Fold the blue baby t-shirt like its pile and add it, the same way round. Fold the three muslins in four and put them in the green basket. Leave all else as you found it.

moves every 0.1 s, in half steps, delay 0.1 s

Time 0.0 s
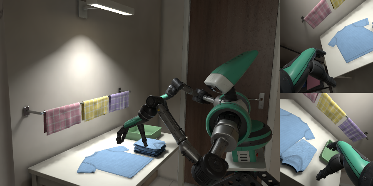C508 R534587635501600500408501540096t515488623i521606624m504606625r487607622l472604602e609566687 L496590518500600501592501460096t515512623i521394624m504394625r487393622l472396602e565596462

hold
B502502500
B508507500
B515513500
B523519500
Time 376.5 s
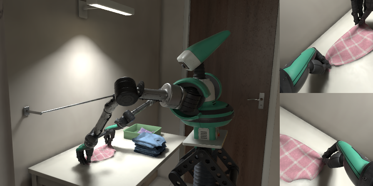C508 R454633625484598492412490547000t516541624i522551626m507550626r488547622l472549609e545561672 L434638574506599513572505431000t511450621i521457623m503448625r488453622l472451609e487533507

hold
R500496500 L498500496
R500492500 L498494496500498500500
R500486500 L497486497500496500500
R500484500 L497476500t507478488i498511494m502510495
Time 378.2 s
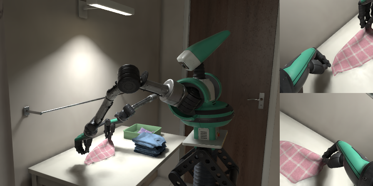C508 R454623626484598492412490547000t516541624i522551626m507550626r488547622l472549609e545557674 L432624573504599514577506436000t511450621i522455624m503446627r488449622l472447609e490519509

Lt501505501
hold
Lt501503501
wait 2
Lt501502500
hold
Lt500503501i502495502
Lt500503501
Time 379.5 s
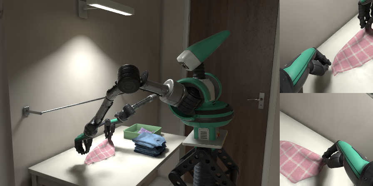C508 R454624626484598492412490547000t516541624i522551626m507550626r488547622l472549609e545557674 L432624574503599514575507434000t512454621i524450626m503447627r488449622l472447609e490520508

L503504500499520507500t499520502i502484502m500483502r500487500l499486500
L504504501498524509500t500520501i500481501m501487500r500484500l500485500
L504504501498528511500t501513500m501491498l501489500
L506506502498532511500t502505501i498490499l501494500
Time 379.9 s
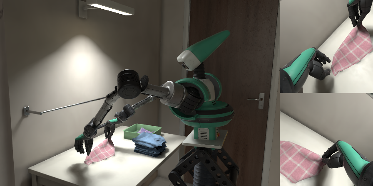C508 R454623626484598492412490547000t516541624i522551626m507550626r488547622l472549609e545557674 L432625574500599513565510424025t511474623i525435628m503432627r487433622l472432609e491524503

L506506502498534511500i498496499
L506506500498536511500t502500501i498499499e505542473
L506506500498536511500i499501499e504532483
L506506502499536513500e498514499
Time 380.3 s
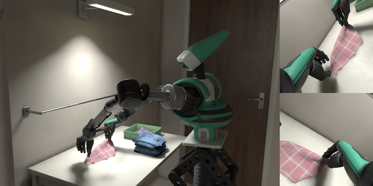C508 R454624626484598492412490547000t516541624i522551626m507550626r488547622l472549609e545557674 L433626574494599512543513411032t513477624i522430626m504430626r487430622l473428610e492533497

L504504501499534513500i499500499
L506504502498534511500
L506506502498530511500t501500500
L503504503498528511500m500501500
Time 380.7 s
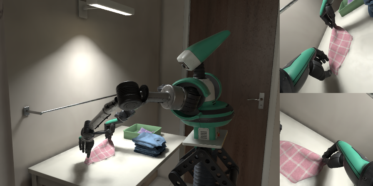C508 R454624626484598492412490547000t516541624i522551626m507550626r488547622l472549609e545557674 L434628575489598513518515403032t514477624i521430625m504429626r487430622l473428610e491535497

L503504500498524509500
L503502500498518506500
L503500500500510503500
hold
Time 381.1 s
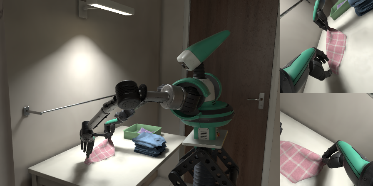C508 R454624626484598492412490547000t516541624i522551626m507550626r488547622l472549609e545557674 L435628575485598514502515401032t515477624i521430625m504430626r487430622l473428610e490535500

hold
L500500500
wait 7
L502504504496506505500
L505512510492512509500
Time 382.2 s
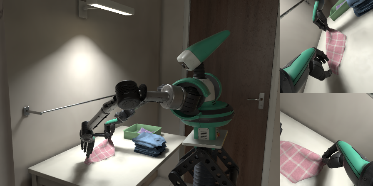C508 R454624626484598492412490547000t516541624i522551626m507550626r488547622l472549609e545557674 L435628575485598515502515401032t515477624i521430625m504430626r487430622l473428610e490535500

L505518512489516512500e489486530
L505520512489516512500e488486535
L505522510491512511500e488494532
L503526505495508506500e490494533
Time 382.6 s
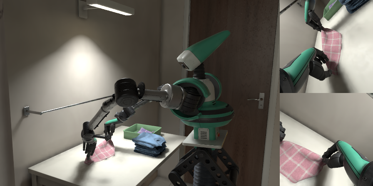C508 R454624626484598492412490547000t516541624i522551626m507550626r488547622l472549609e545557674 L435632577478597510490508401032t515477624i521430625m504430626r487430622l473428610e487533507

L503528503e488496538
L500524500e489494540
L502520501e491490540
L500516500499500502500e494494532
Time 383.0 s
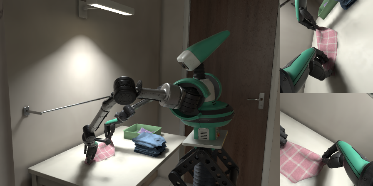C508 R454624626484598492412490547000t516541624i522551626m507550626r488547622l472549609e545557674 L436638578476597509488506401032t515477624i521430625m504430626r487430622l473428610e485531515

L500510500e496498520
Le499502507
Lt501499501
hold
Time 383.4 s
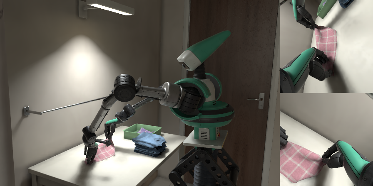C508 R455623626484598492412490547000t516541624i522551626m507550626r488547622l472549609e545557674 L436638578475597508488505401032t514477624i521430625m504430626r487430622l473428610e485530518

Li500501500
Lt501499500
hold
Lt502499500
Lt501495500i500503500m500505500r500505500l500504500
Li500504500m500506500r500506500l500505500
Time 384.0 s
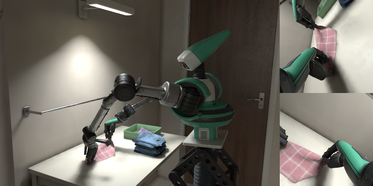C508 R455623626484598492412490547000t516541624i522551626m507550626r488547622l472549609e545557674 L436638578475597508488505401031t514476624i521430625m504430626r487430622l473428610e485530518

Li500505500m500506500r500506500
Lt501494500i500505500m500506500r500506500l500506500
Li500505500m500506500r500506500l500505500
Lt501493500i500506500m500506500r500506499l500506500
